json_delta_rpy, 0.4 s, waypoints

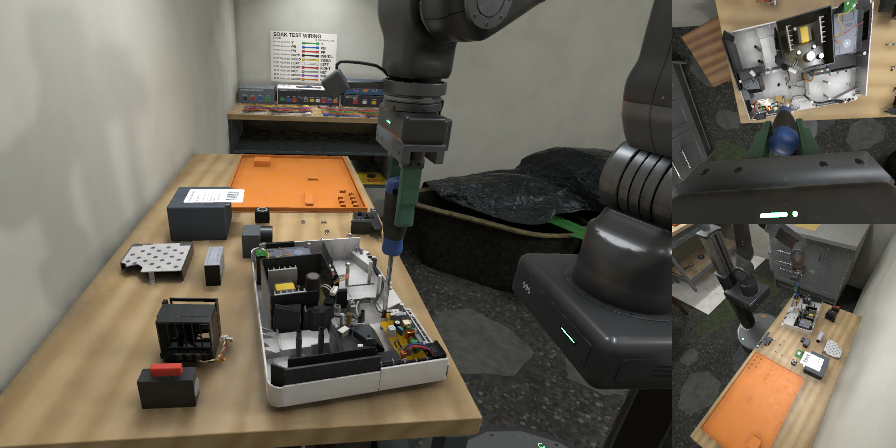R 453 65 194, 0 0 -100, 9 -100 0, 33. Camera 566 523 379, -7 -91 -41, -100 6 5

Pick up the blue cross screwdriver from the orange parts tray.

{"arm": {"position": {"x": 3.9, "y": 0.2, "z": -0.5}, "rotation": {"roll": 0.0, "pitch": 0.2, "yaw": -21.3}, "grip": 0.28}}
